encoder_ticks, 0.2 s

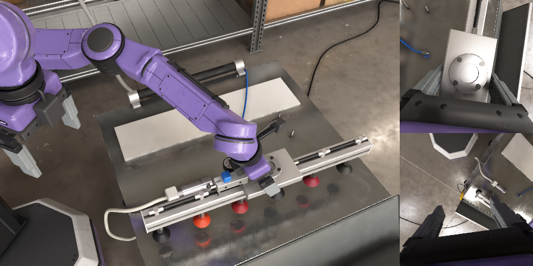R joints 142 2 72 71 104 117 -156, 422 61 1064, 0 0 -100, 0 100 0, 94. L joints 99 23 63 46 65 83 46, 732 317 787, 30 30 -91, 70 -71 0, 90. Torso joints 580. Camera 786 -166 1535, -25 56 -79, 92 39 -1
3662,2070,2869,2861,3229,3384,275,94,3177,2311,2768,2571,2787,2989,2570,90,580

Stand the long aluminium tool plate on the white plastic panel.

3665,2075,2872,2870,3230,3380,281,94,3252,2456,2743,2772,2752,2996,2618,80,580
